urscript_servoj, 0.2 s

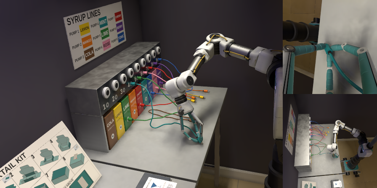R joints 104 34 -111 117 122 -68 96, 388 -25 901, -42 20 -88, 80 -37 -47, 12, tips 0 -18 197, 7 4 198, -9 5 198. Torso joints 344. Base. Camera 128 1101 1681, 40 -82 -41, -91 -39 -10
servoj([1.8227, 0.5909, -1.9302, 2.0394, 2.1210, -1.1871, 1.6713])
rq_move(237)
set_thumb([0.000, -0.018, 0.197])
set_index([0.007, 0.004, 0.198])
set_middle([-0.009, 0.005, 0.198])
set_torso([0.344])
set_base([0.000, 0.000, 0.0000])

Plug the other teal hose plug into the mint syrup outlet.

servoj([1.8581, 0.6007, -1.8991, 2.0463, 2.1616, -1.2221, 1.6790])
rq_move(255)
set_thumb([0.000, -0.007, 0.194])
set_index([-0.009, -0.006, 0.190])
set_middle([0.008, -0.006, 0.190])
